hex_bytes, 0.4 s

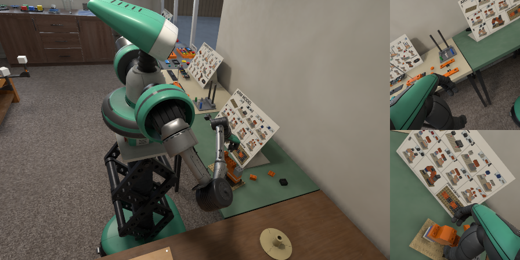R 238 747 830, -3 100 -9, 81 8 58, 51, tips 15 14 124, 24 79 125, 6 79 125, -10 40 66, -22 39 59. L -265 741 1298, 10 98 -14, -91 3 -41, 50, tips 15 -14 124, 24 -79 125, 7 -79 125, -10 -40 66, -21 -39 59. Base. Camera 884, 7 60 79, 99 -11 0

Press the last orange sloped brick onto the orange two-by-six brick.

7FE7F87BB8008008007908008008008008008008008008008008008008008008008008008008008008007A1800800800800800800800800800800800800800800800800800800
